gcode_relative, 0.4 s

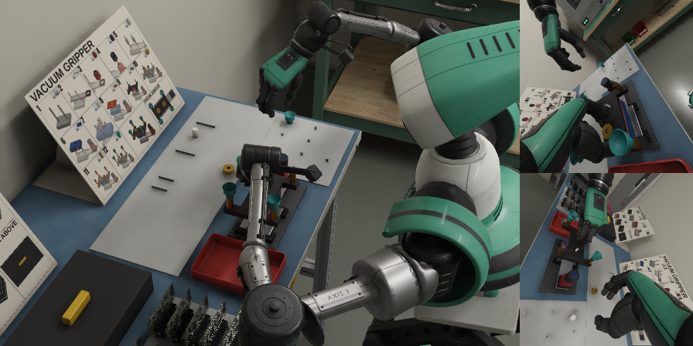R 477 -186 173, 15 -9 -99, 49 87 0, 37, tips 15 21 124, 23 73 125, 7 73 126, -10 40 66, -21 39 59. L 436 47 109, 15 5 -99, -27 96 0, 26, tips 14 -28 124, 24 -68 125, 7 -70 125, -9 -40 61, -21 -40 55. Base. Camera 28 1088 1169, 27 -70 -66, -93 -36 0

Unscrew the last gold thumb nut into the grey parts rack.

T1 G91 G1 X0.0 Y0.0 Z0.0 A0.0 B0.0 C0.0 S36.8
T2 G91 G1 X1.8 Y-0.1 Z0.4 A-0.4 B-0.6 C-46.0 S29.7
T2 M100 (thumb) 0.9 2.2 0.0
T2 M100 (index) 0.0 -0.9 0.0
T2 M100 (ring) 0.0 0.1 2.5
T2 M100 (little) -0.4 0.5 2.5
